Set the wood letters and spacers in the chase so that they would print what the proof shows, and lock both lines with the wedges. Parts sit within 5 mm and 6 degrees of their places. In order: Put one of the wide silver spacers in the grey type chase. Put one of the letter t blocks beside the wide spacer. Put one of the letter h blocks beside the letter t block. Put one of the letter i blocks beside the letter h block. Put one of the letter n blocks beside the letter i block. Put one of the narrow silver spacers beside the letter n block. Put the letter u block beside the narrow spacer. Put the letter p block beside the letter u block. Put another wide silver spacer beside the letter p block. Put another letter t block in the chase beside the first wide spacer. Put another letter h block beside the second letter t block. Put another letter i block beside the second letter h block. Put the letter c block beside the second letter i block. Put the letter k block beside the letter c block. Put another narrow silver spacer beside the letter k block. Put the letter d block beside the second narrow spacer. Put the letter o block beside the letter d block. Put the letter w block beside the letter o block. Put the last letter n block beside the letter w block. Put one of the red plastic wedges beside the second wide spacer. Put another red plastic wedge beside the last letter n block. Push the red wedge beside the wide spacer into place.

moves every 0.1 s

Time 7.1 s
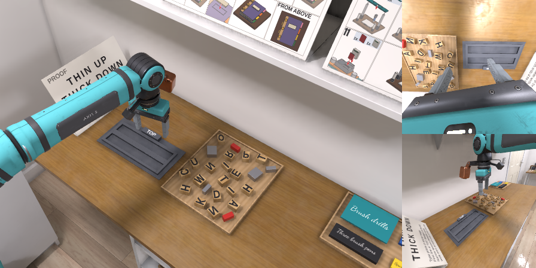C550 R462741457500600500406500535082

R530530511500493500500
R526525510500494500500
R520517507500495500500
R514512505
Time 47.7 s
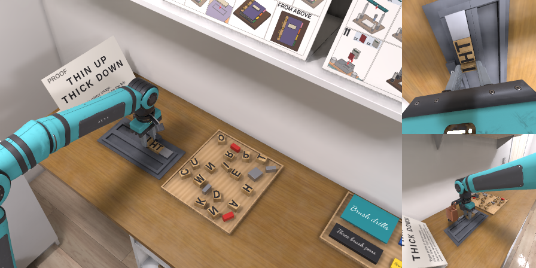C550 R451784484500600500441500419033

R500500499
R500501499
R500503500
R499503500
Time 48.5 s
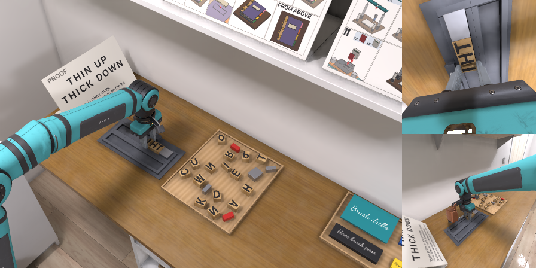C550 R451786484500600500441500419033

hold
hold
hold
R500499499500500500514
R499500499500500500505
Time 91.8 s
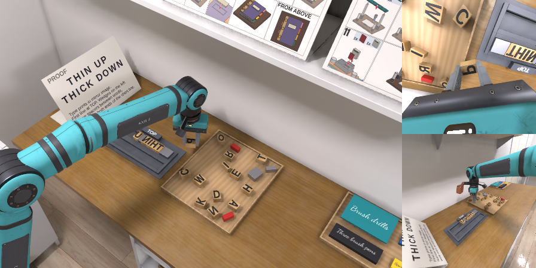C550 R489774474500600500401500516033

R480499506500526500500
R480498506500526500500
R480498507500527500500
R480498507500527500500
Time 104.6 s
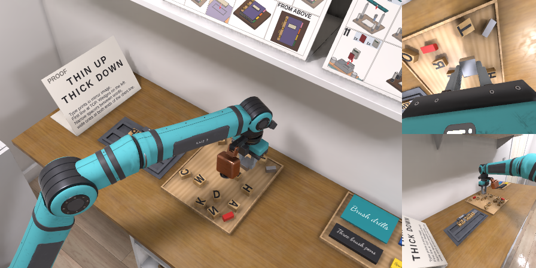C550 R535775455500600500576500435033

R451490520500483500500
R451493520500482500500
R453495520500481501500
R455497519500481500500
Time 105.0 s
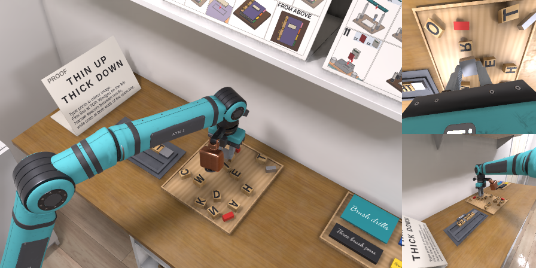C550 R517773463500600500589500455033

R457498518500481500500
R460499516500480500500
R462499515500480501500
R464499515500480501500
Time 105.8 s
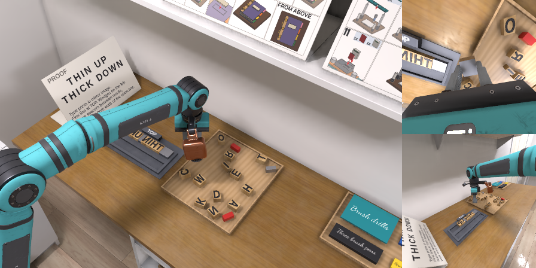C550 R489774474500600500600500506033

R466499514500481500500
R465498514500481500500
R465498515500481500500
R464498515500480500500
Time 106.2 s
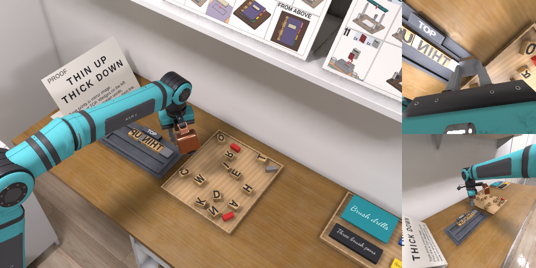C550 R476774480500600500595500532033

R463499515500480500500
R461498516500480500500
R458498517501481500500
R455499519501481501500
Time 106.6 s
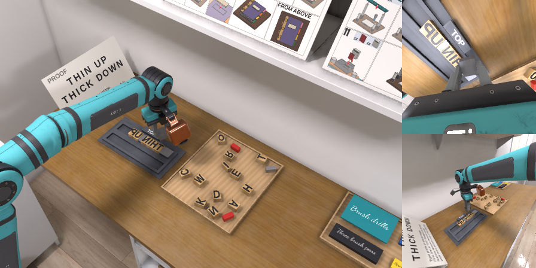C550 R461774486500600500583500555033

R453499520500481501500
R452500522500483500500
R451502522500484500500
R451503522501486500500
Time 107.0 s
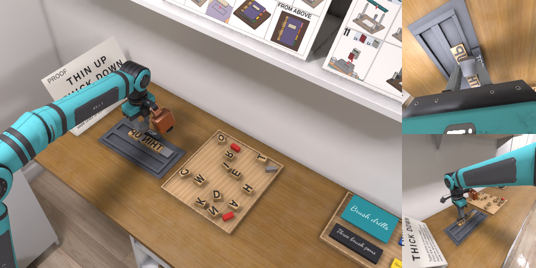C550 R443775494501600499569500573033

R454505520501487501500
R462509516500489501500
R472513511500492501500
R485515506
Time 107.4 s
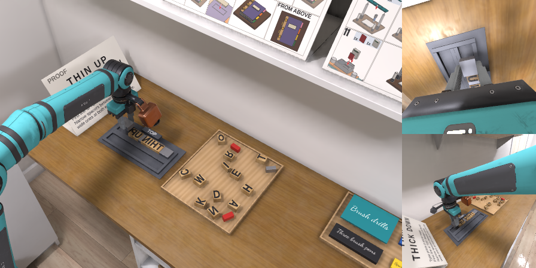C550 R430779500500600499558500581033

R494513502501498500500
R499509500
R500504499
hold
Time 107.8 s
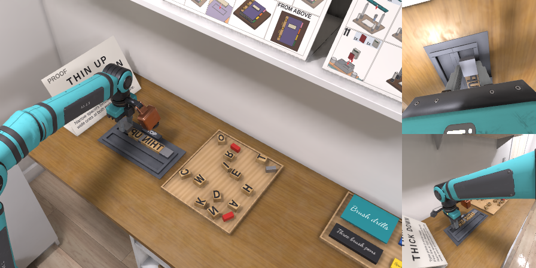C550 R429783500500600500557500582033

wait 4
R500499499
hold
hold
R500500498
hold
R500501498
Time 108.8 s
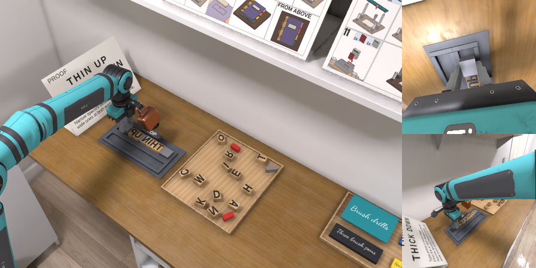C550 R429783500500600500557500582033

hold
R500500499
hold
hold
R500500499
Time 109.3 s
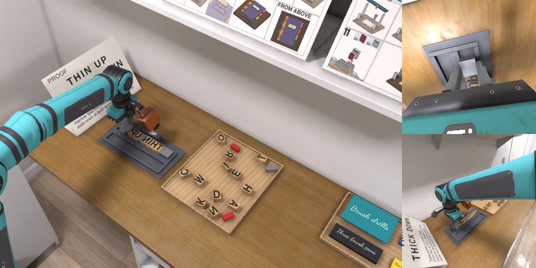C550 R429784500500600500557500582033

R500501499
R500502499
R499502499
R500502499
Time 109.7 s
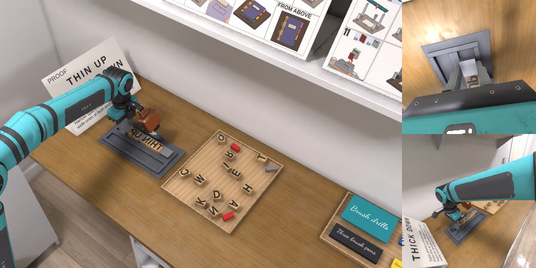C550 R429785500500600500558500582033

R500503498
R500502498
R500501498
R501500498
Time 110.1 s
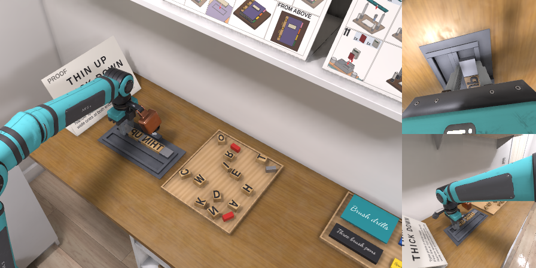C550 R430786500500600500558500582033

hold
R501499498
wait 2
R500499498500500500514
R500499498500500500506
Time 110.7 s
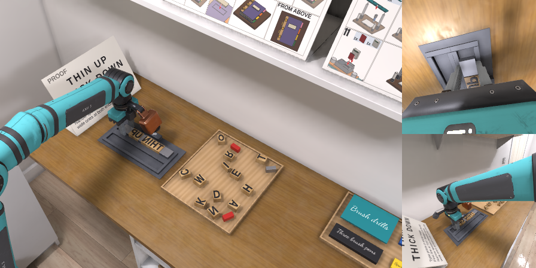C550 R430786500500600500558500582033

hold
R500499499500500500495
hold
hold
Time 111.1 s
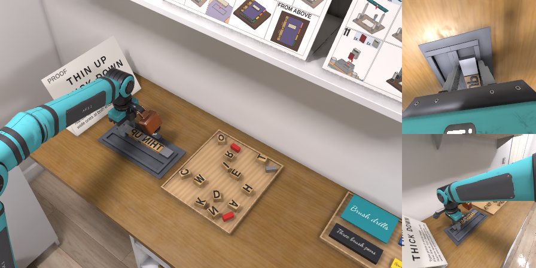C550 R430786499500600500558500582042

R499499500500500500497
hold
hold
hold
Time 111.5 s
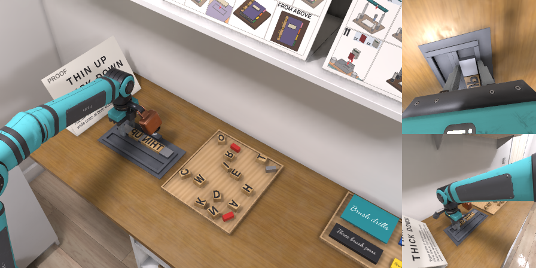C550 R430786499500600500558500582039

R500492499
R500485499500499500500
R504478497500495500500
R509477495500490500503
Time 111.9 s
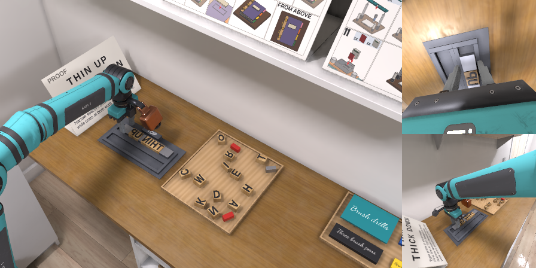C550 R431781499500600500554500584039

R519480491500482500500
R526485488500475500496
R531490485500471500500
R531493486500470500500
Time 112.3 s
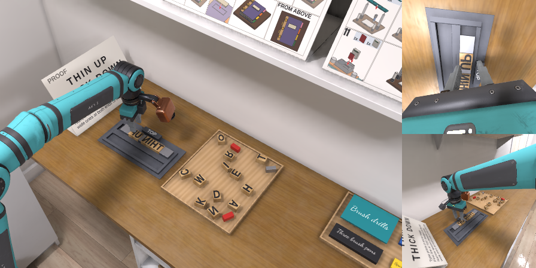C550 R441776495499600500524500597037

R532494486500470499500
R531495486500470499500
R531496486500470499500
R531497486500470500500
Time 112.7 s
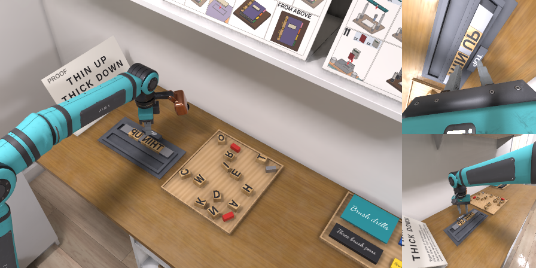C550 R453774490500600500484500599037

R530499486500470500500
R529499486500471500500
R527498487500471500500
R526498489500470499500
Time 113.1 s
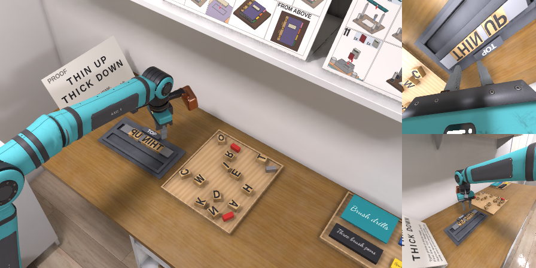C550 R464774486500600500447500585037

R525499490501470499500
R524499490501470500500
R524499490500470500500
R525499491500470500500
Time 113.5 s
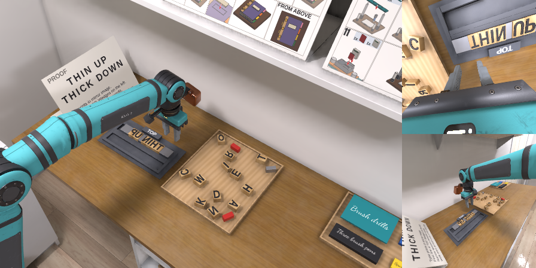C550 R474775482500600500418500557037

R524499491500470500500
R525499491500471500500
R525500491500470499500
R526500491500470499500
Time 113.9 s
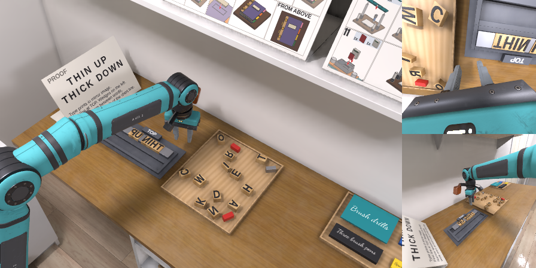C550 R484775479500600500402500521037

R526499491500470500500
R526498492500470500500
R528498492500470500500
R529499491500470500500
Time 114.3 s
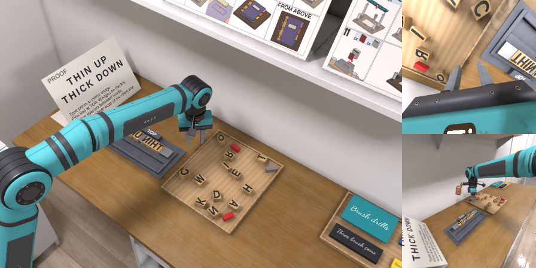C550 R495775476500600500402500481037

R532498490500471500500
R535499490500471500500
R539499490500470499500
R542499489500470499500
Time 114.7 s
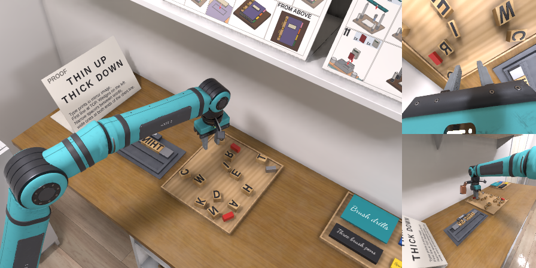C550 R509775473500600501417500444037

R546499488500472499500
R550498488499475500500
R552499489499478500500
R552501491500482500500
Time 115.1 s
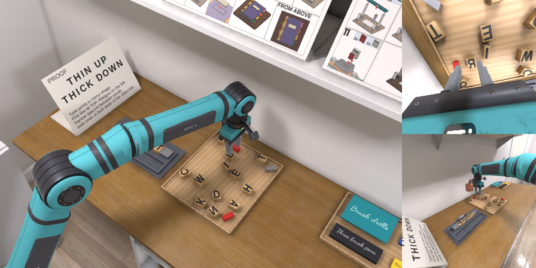C550 R528775469499600500440500420037

R553502492500485499500
R552503493500487499500
R546506495500490499500
R536509496500492500500
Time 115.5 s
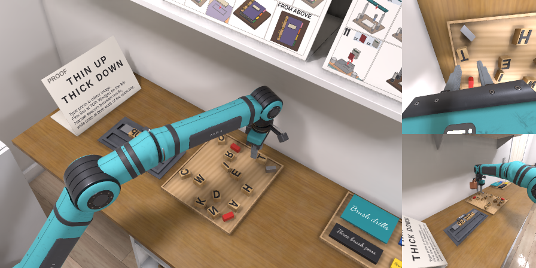C550 R548777467499600501453500412037

R520512498
R508514498
R500514500
R499513500
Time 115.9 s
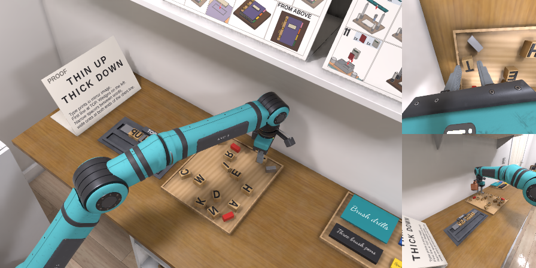C550 R552783467499600500456500410037

R499511500
R499508499
hold
hold
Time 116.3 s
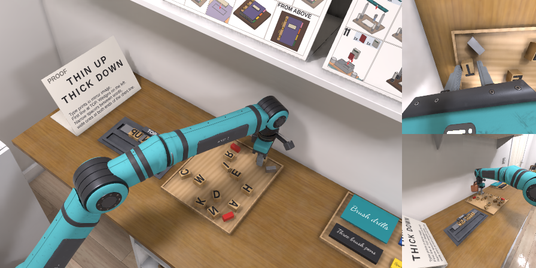C550 R552786467499600500455500410037

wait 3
R498498500
R497498501
hold
hold
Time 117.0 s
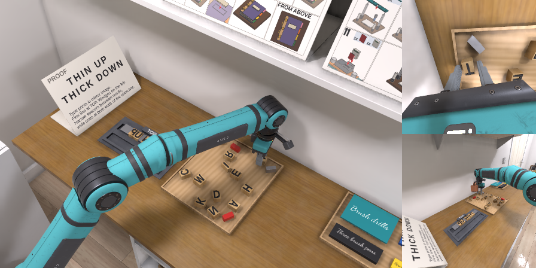C550 R551786467499600500455500410037

hold
R499498499500500499495
hold
R499498500500500500495
hold
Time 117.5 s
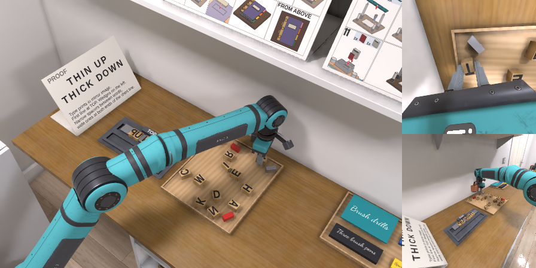C550 R551786467500600500455500410026

R499499500500500500495
hold
R498498499500500500495
hold
hold
